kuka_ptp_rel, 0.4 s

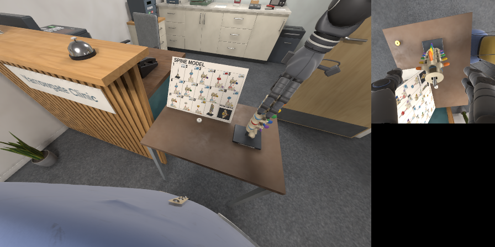R joints 142 34 -122 125 -57 33 9, 598 -106 270, 2 12 -99, -99 14 0, 147, tips 0 -86 179, 15 84 180, -15 84 180. Torso joints 525. Base. Camera 124 28 575, 57 27 -78, 43 -90 0

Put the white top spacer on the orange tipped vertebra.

PTP_REL {A1 0.09, A2 0.00, A3 0.04, A4 -0.14, A5 -0.10, A6 0.19, A7 -0.12}
GRIP(149.8)
SET_thumb({thumb_x 0.0, thumb_y 6.3, thumb_z 0.8})
SET_index({index_x 0.0, index_y -6.6, index_z 0.1})
SET_middle({middle_x 0.0, middle_y -6.7, middle_z 0.0})
